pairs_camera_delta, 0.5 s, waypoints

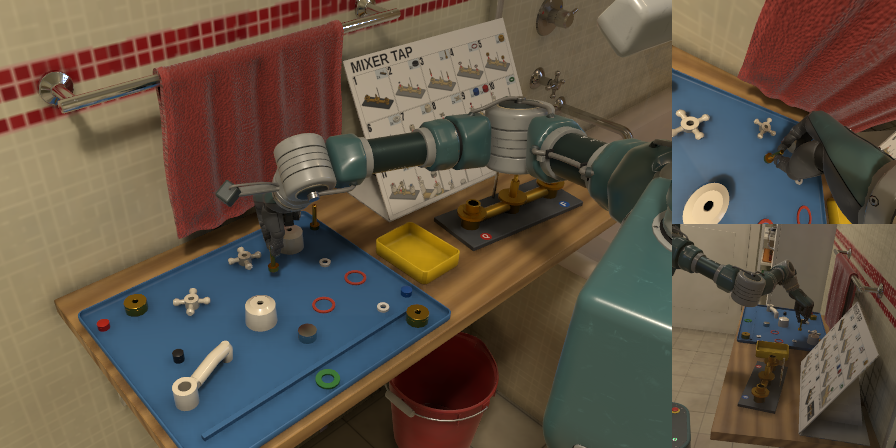R -99 34 1047, -1 82 57, -41 -53 75, 0, tips 15 38 124, 17 56 125, 7 44 66, -10 42 58, -21 41 53. Base. Camera 698, 1 -82 -57

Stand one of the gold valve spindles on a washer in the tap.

position x=+0 y=-9 z=-7 rotation rx=+0.0 ry=+0.1 rz=-0.1 grip=+1 thumb thumb_x=+1 thumb_y=+7 thumb_z=-2 index index_x=+1 index_y=-6 index_z=-2 middle middle_x=+0 middle_y=+0 middle_z=-1 ring ring_x=+0 ring_y=+1 ring_z=-1 little little_x=+0 little_y=+0 little_z=-1
